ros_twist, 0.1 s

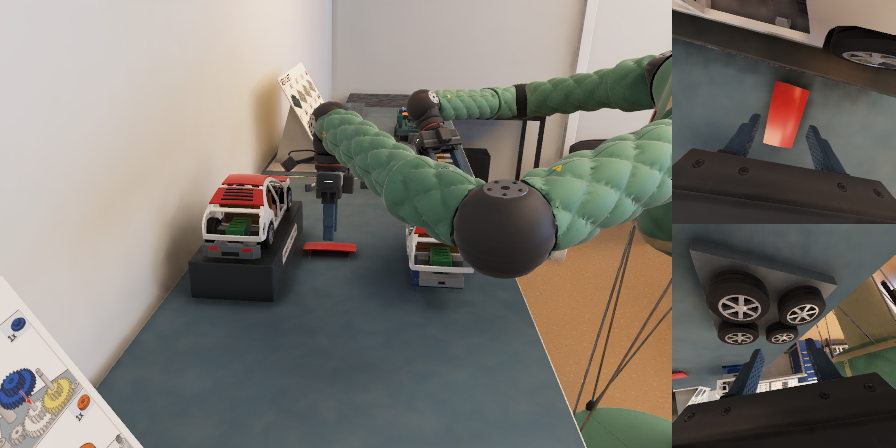R 576 -86 913, -48 52 -71, -73 -68 0, 58. L 758 320 897, -4 15 -99, 23 -96 -16, 64. Camera 418 1312 1336, 29 -88 -38, -95 -32 1

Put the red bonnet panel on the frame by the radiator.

right_twist: {linear: {x: -0.001, y: -0.001, z: -0.006}, angular: {x: 0.00, y: 0.00, z: 0.00}}
right_gripper: {position: 0.058}
left_twist: {linear: {x: 0.000, y: 0.000, z: 0.000}, angular: {x: 0.00, y: 0.00, z: 0.00}}
left_gripper: {position: 0.064}
